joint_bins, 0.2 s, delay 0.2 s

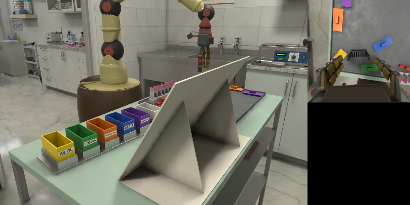R joints -7 0 29 97 0 54 15, 536 61 1001, 0 0 -100, -13 -99 0, 106. Torso joints 156. Base. Camera 654 -1190 1226, -28 90 -32, 95 30 0

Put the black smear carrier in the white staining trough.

128 130 131 129 128 121 128 206 128 128 128 128
